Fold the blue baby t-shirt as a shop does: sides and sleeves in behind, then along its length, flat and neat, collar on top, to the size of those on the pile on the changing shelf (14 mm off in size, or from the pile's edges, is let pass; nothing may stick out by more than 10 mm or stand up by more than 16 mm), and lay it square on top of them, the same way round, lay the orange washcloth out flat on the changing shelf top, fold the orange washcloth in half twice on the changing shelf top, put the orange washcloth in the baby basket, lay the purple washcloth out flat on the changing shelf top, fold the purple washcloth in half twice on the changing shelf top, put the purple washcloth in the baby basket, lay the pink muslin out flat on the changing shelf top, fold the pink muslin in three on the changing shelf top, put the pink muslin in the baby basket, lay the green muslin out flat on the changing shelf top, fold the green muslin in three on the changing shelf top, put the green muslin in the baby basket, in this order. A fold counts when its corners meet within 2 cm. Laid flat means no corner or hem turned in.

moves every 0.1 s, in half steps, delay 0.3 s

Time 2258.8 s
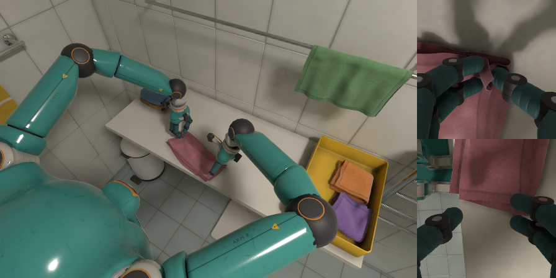C552 R507685361473596509553507584044t500469646i512530647m488530647e547612288 L470695409499600499571501571006t500512645i512489646m488489646e408598396

L509500508503500498500t500503500i500496500m500496500
L510500510503500498500t500502500
L510500510503500498500m500498500
L510500510503500495500t500502500i500498500m500498500
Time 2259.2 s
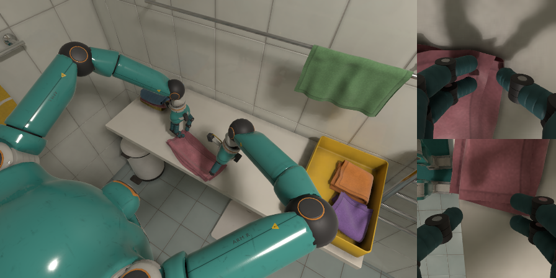C552 R507685361473596509553507584044t500469646i512530647m488530647e547612288 L472695411503600504570495571019t500519645i512483646m488483646e408596396

L507500509503500495500
L506498508503500498500
L505492506
L504486502502500499500
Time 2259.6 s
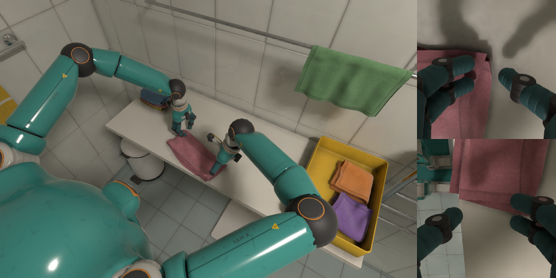C552 R507685361473596509553507584044t500469646i512530647m488530647e547612288 L474695413506600506570491571023t500521645i512480646m488480646e408597396

L501478502
L501472502
L500478500
L500492500
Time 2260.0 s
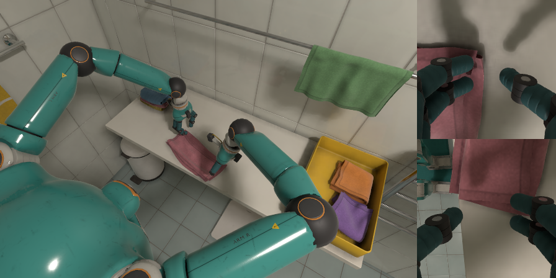C552 R507685361473596509553507584044t500469646i512530647m488530647e547612288 L475692414507599507570490571024t500521645i512480646m488480646e408595396

hold
hold
R483504498491508495500 L474500467493500508500t500503500i500497500m500497500
R467508493483514488500t500499500i500501500m500501500 L448500434486500514500t500505500i500495500m500495500e483472495
R461510493479516486500 L442498431484502515500t500507500i500493500m500493500e482474497
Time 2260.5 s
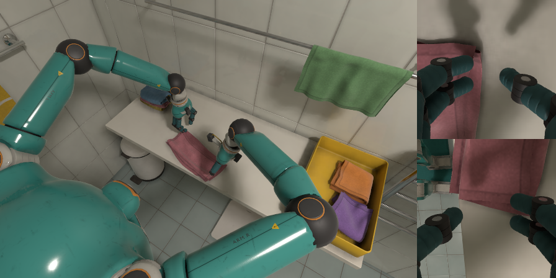C552 R507685361473596509553507584044t500469646i512530647m488530647e547612288 L475689414507599507570490571024t500521645i512480646m488480646e407594395

R468512495478518485500 L451500442484502515500t500504500i500496500m500496500
R476514499478518485500 L465500456482500517500t500507500i500493500m500493500
R484516500479516486500 L479502473484500515500
R493520501487510493500 L492510486489500512500
